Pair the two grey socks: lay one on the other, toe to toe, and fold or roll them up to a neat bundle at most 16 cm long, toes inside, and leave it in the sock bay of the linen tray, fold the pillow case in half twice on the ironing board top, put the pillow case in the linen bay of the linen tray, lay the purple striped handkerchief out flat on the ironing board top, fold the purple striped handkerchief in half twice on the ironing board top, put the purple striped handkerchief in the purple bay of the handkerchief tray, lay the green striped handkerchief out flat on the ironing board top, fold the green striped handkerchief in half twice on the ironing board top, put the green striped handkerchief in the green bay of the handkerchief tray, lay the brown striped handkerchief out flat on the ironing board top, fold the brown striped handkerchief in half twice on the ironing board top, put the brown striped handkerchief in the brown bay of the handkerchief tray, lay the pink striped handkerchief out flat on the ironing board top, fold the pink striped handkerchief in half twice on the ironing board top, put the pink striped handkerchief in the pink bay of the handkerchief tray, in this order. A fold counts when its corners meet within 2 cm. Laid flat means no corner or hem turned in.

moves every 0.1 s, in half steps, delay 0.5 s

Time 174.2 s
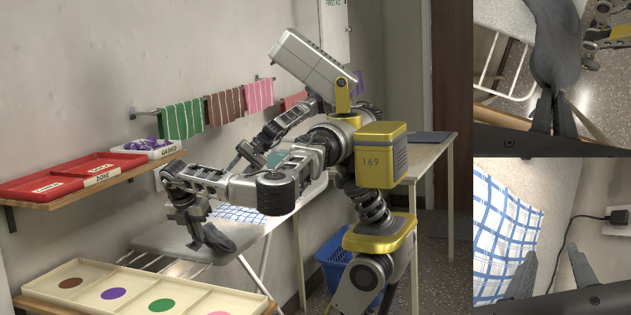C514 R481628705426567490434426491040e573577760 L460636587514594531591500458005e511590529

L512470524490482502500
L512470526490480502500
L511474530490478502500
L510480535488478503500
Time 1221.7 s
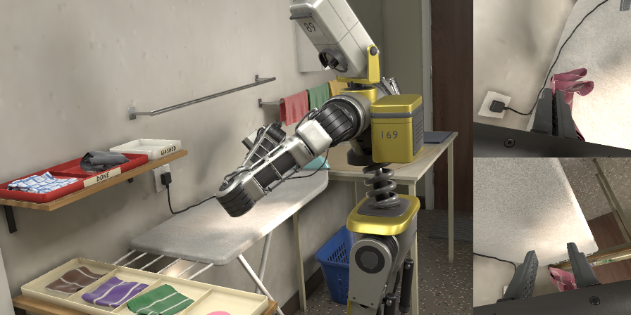C514 R532631720449571451569500427040e626572755 L497606679462548579560578482003e491605572

B500500576
B500500574
B500500570
B500500564
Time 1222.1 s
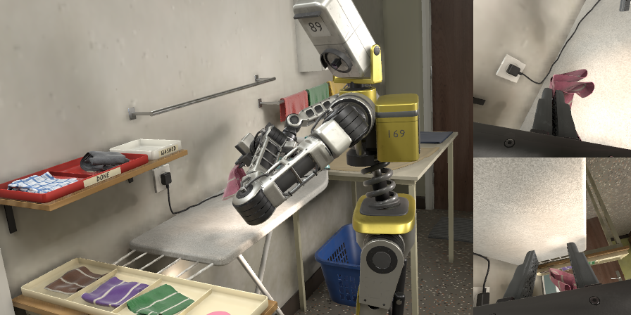C514 R514631706460571442582500443040e598572759 L489606659446548570563578495003e506605552

R500500500 B500500557
B500500549
B500500539
B500500529
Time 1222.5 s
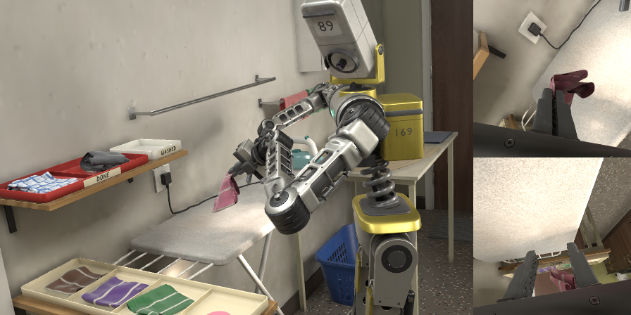C514 R498631686475571434593500464040e568572758 L484606635432548555562578510003e526605535

R501500502 L499500503 B500500518
R502504504 L499506503
hold
hold
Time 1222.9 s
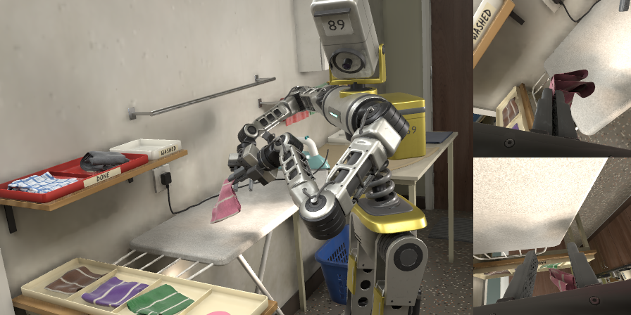C514 R490631670486571431598500480040e549572753 L485606617423548543560578520003e541605526

hold
hold
hold
hold
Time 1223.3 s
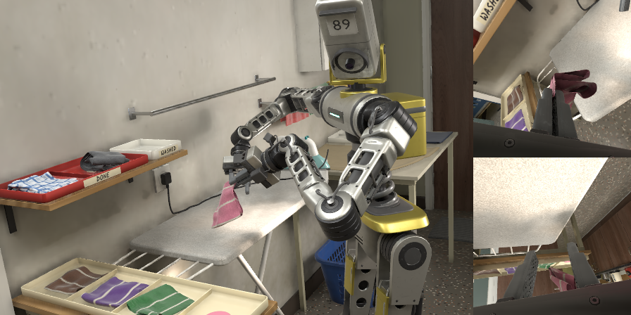C514 R489631666489571430599500484040e545572752 L485607612422548539559578523003e544605525

hold
hold
E491497
E471492
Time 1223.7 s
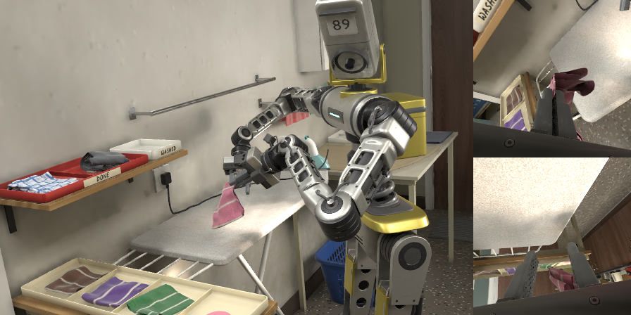C514 R489631666489571430599500484040e545572752 L485607613422548540559578523003e544605525

E450486
E443484
E458488
hold
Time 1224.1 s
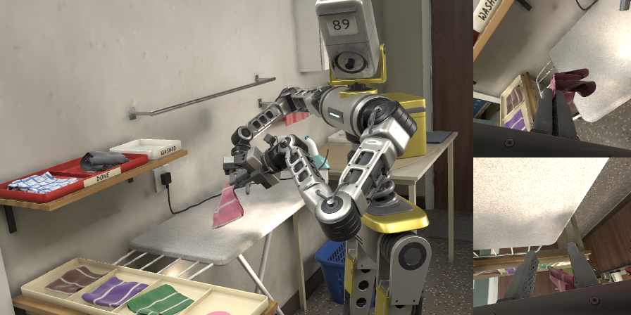C514 R489631666489571430599500484040e545572752 L485607613422548540559578523003e544605525

hold
hold
hold
hold
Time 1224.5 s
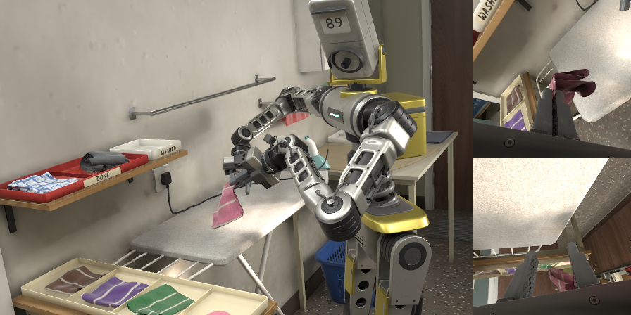C514 R489631666489571430599500484040e545572752 L485607613422548540559578523003e544605525

hold
L497498487
L494498471503498500500
L493500454
